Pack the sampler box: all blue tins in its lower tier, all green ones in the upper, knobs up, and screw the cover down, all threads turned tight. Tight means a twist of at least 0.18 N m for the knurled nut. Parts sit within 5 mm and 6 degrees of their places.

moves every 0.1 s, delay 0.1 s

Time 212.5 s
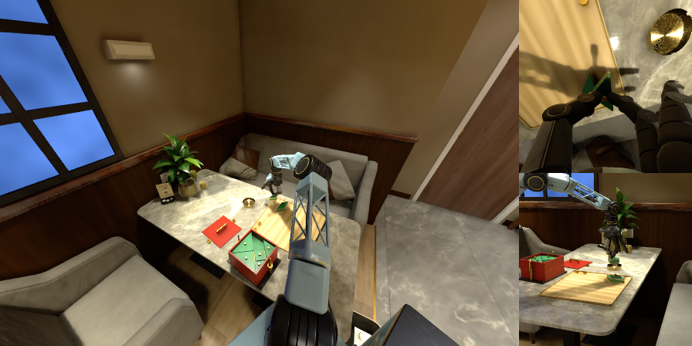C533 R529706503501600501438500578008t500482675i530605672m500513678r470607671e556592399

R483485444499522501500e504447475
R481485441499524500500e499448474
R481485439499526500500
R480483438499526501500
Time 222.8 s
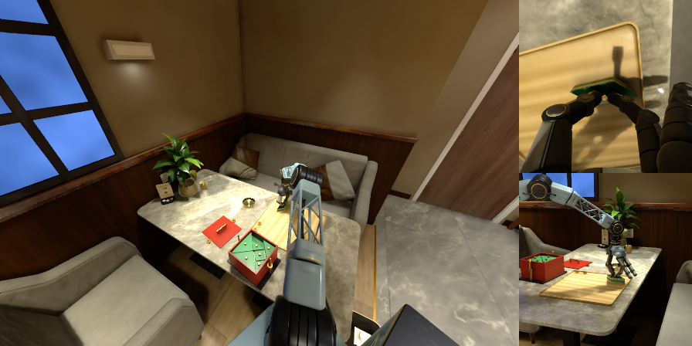C533 R549731505500600500572500569009t500482675i530614666m500513677r470618662e553606403

R500497500i500499501r500492506
R500494500r500492505
R500490500
R500480499r500498501e505487496
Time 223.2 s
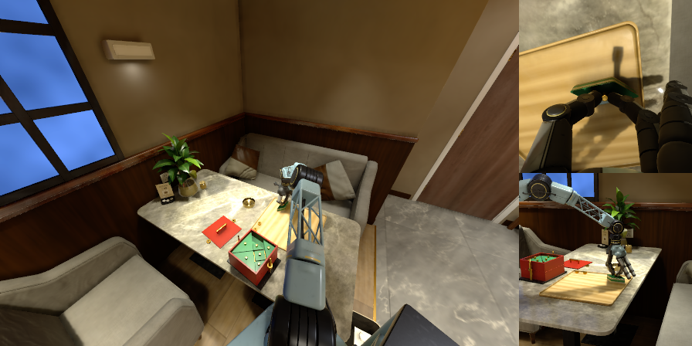C533 R549731505500600500572500569008t500482675i530608670m500513677r470609670e553605403

R499469497i500499500r500496502
R495456489500496500500r500495503
R487449479500491500500
R480455466500485500500i500495503r500496502
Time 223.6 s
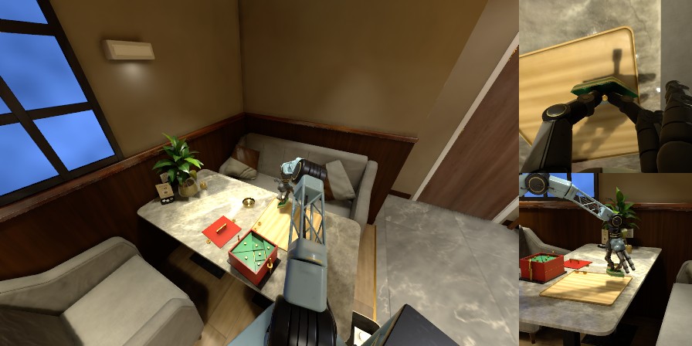C533 R548719503500600500571500571008t500482675i530607671m500513677r470603673e554595400

R476467455499481500500i500493504r500498501
R473478448499477500500e506450474
R471481446499476500500r500499500
R470482444499475501500i500497501
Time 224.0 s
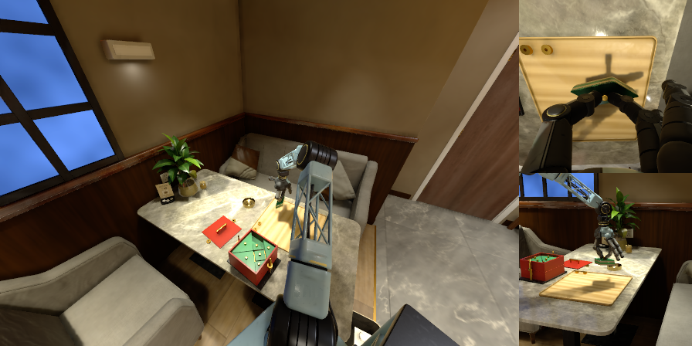C533 R539704486501600501550499586008t500482675i530601674m500513677r470599675e555571390

R470482444498475501500
R470482444498475500500i500497501r500497501e502464473
R470481444498475500500i500496501
R470481443499475500500
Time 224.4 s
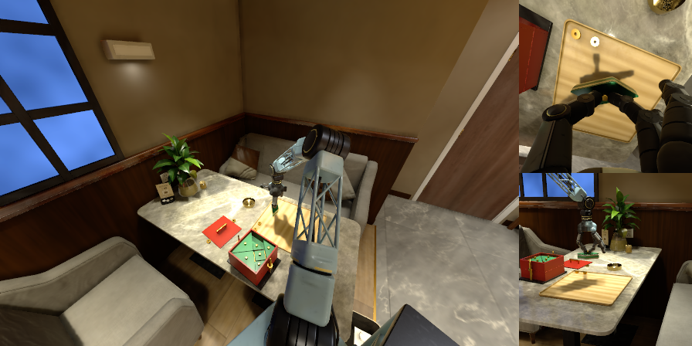C533 R527697463501600501517499599008t500482675i530598675m500513677r470598675e556553378

R470482443499475501500
R469483443498476500500e498472472
R469484444498476500500e497475473
R469486444498475500500e496477473
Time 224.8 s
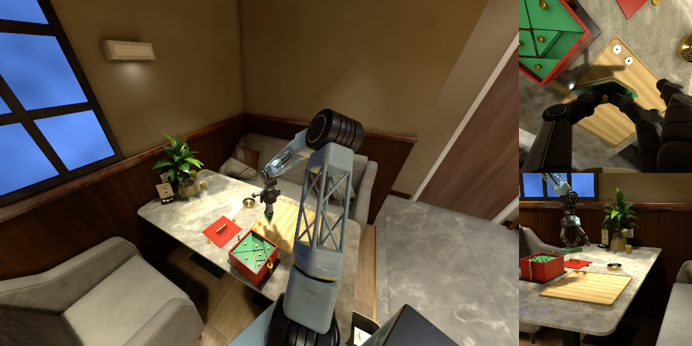C533 R515689439501600501481499598008t500482675i530594676m500513677r470596676e554539366

R470489445499475501500e495480475
R475503452499479501500e495489487
R481518463499484500500e494500503
R487529478498490500500e494510515
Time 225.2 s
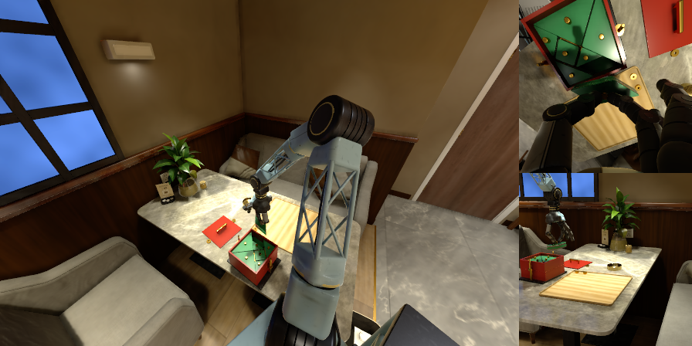C532 R503686418500600502450499586007t500482675i530595676m500513677r470596676e551530356

R493529490e494513519
R498521496499498501500
R500511499
R500505500500500500500
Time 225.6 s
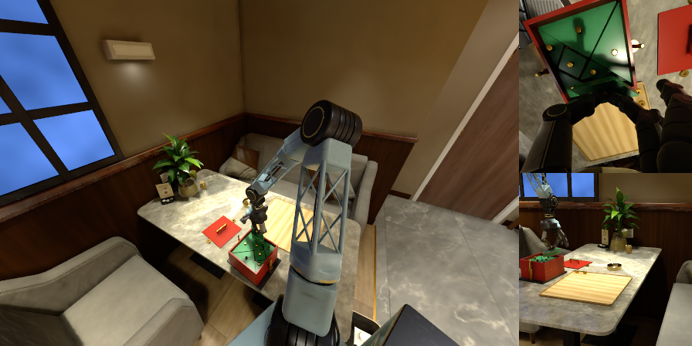C533 R500697411500600500442500581007t500482675i530595676m500513677r470596676e549535362

R500502500
R500501500
hold
hold
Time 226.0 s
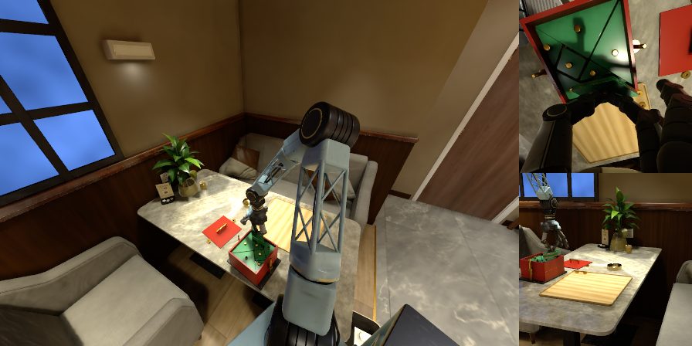C533 R500698411500600500442500581007t500482675i530595676m500513677r470596676e548535363

hold
R501502501499500501500
R502504502
R502508502499499501500
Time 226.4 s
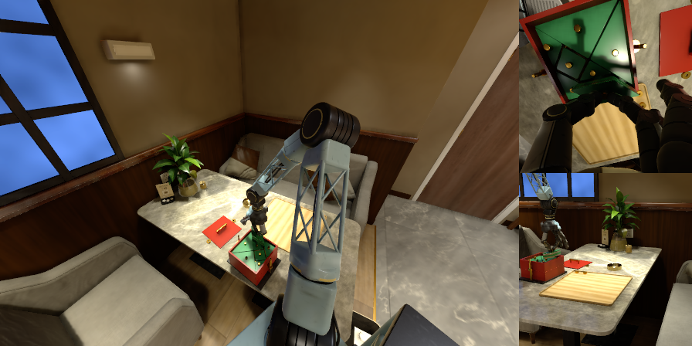C532 R500699411500600499442501581007t500482675i530595676m500513677r470596676e549536363

R500511501
R500511501
R501508502
R501504501
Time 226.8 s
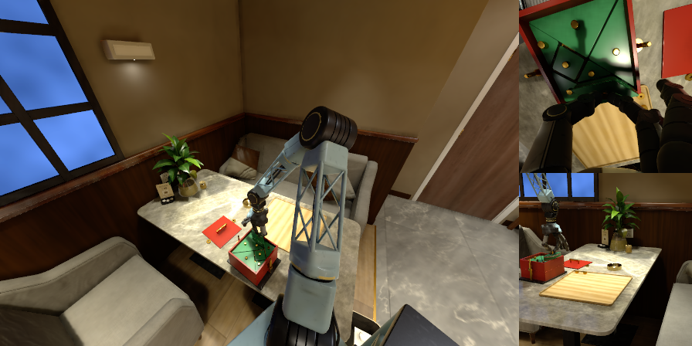C533 R500703412499600498441501581007t500482675i530595676m500513677r470596676e549539366

R500502500
hold
R500501500
hold
